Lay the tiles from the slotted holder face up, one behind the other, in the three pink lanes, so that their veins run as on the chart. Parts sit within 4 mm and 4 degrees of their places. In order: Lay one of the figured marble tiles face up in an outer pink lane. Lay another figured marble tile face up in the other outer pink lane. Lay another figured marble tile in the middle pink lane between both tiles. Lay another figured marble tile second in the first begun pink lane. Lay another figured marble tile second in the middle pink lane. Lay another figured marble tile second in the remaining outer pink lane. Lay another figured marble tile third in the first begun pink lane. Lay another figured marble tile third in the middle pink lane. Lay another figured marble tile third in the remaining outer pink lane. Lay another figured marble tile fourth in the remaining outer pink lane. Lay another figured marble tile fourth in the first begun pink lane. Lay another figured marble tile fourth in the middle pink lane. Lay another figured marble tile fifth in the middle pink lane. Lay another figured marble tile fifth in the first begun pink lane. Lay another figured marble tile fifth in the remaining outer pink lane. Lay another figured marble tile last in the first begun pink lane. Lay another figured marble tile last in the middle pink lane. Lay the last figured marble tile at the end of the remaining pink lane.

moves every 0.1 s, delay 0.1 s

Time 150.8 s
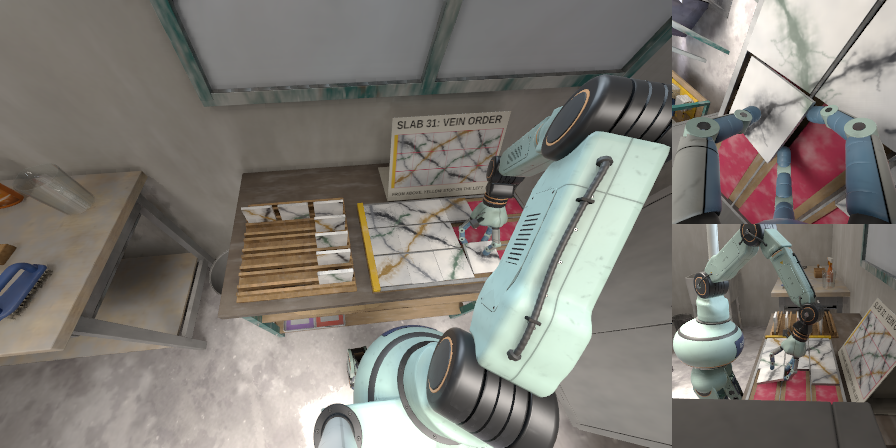C558 R621665334505591458490542590060t500462646i532519647m467519647e589543311 E494557

R501500494
R501499495i501500500
R500500496
R500500498
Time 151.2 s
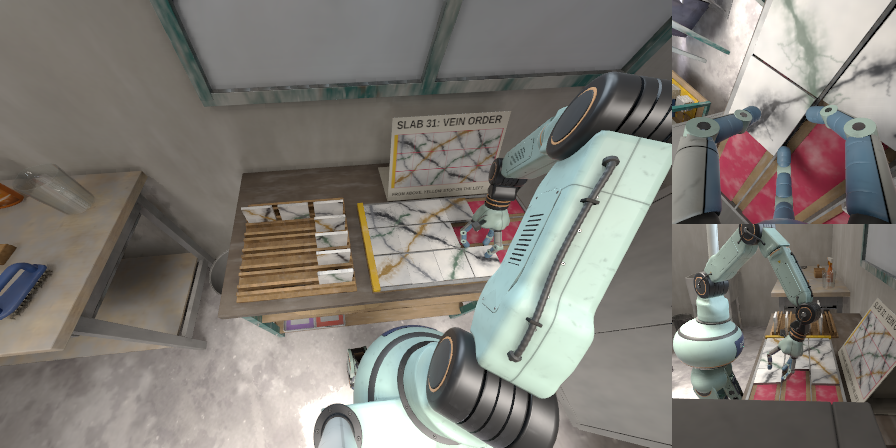C558 R622665332505591458490542590060t500462646i532518647m467519647e590542310 E494557

Ri500501500
hold
hold
R500494503
R499487505t500504500i497498500m503498500
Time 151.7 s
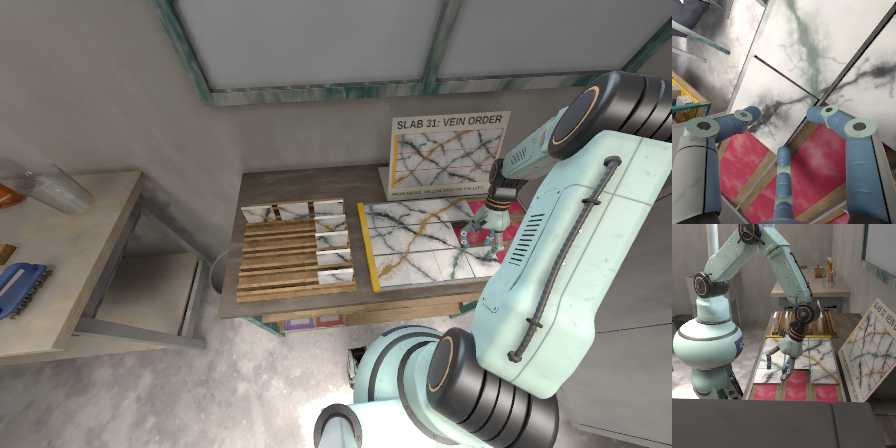C558 R622664332505591458490542590060t500462646i532519647m467519647e589542310 E494557

R497487504t500505499i493496498m507496498
R493491500t500504500i496497500m504498500
R482490496502500501500t500504500i496498500m504498500
R470487493504500501500t500503501i497498501m503499501
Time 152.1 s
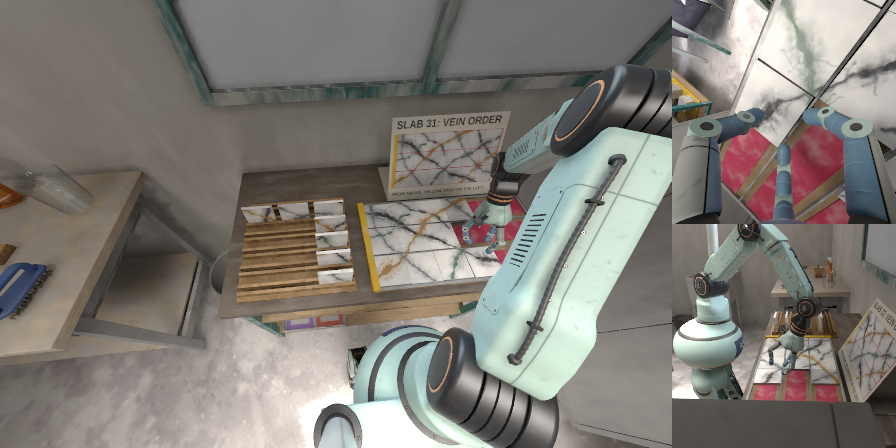C558 R619660333505591458490542590050t500466646i528516646m472516646e586537307 E494557

R455486489505500500500t500504500m503498500
R444488487505500501500t500503499i496497499m504498499
R440489486506500501500t500509497i489494496m511494496
R438491485507501501500t500502500i497498499m503498499
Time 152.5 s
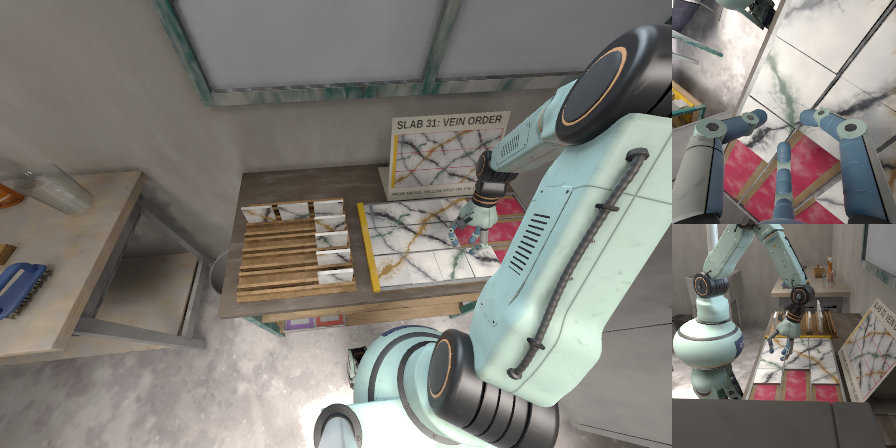C558 R598654328504594466489534593041t500471646i524514646m475514646e573525299 E494557

R437491484506501502500t500505499i494497498m506497498
R434491484506500502500t500496502i506503502m495503502
R433490484507500502500t500497501m495503502
R433489484507500502500
